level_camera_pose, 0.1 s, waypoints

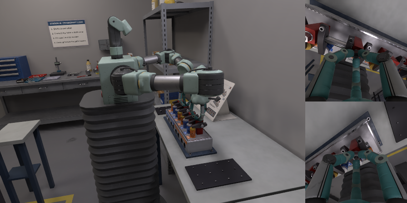R 224 449 947, 0 100 0, -80 0 -60, 10, tips 0 -13 146, 12 7 146, -11 7 146. L 185 449 1167, 0 100 0, 89 0 -46, 10, tips 0 13 146, 11 -7 146, -11 -6 146. Base. Camera 625, -2 34 94, 100 6 0
R556612487500600500420500440010t500500500i500500500m500500500 L546612542500600500589500454010t500500500i500500500m500500500 B500500500

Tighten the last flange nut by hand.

R556612487500600500400500499023t500526484i467483473m531481474 L546612542500600500550500413000t500482490i479515484m523513484
